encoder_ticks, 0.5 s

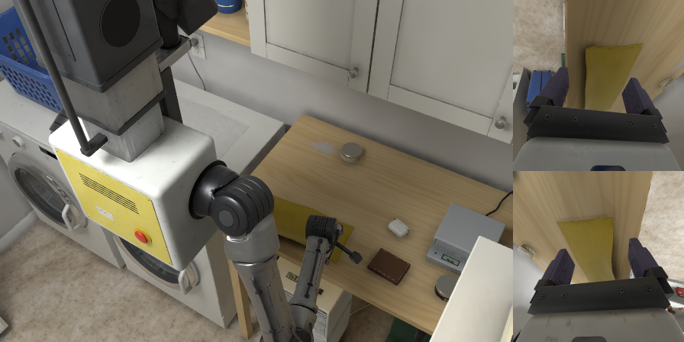R joints -20 24 -4 124 16 -78 -76, 332 -298 85, 38 2 -92, -92 -5 -38, 88. L joints 26 10 -81 107 5 -99 -5, 315 -52 85, 38 2 -93, 92 6 38, 88. Torso joints 590. Base. Camera -473 -668 1402, 53 40 -75, 55 -83 -6
1819,2322,2001,3462,2231,1156,1182,88,2343,2159,1129,3262,2108,921,1992,88,590,0,0,2048

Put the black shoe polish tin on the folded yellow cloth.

1887,2306,2092,3480,2280,952,1294,94,2365,2271,1293,3372,2406,838,1905,94,591,0,0,2048
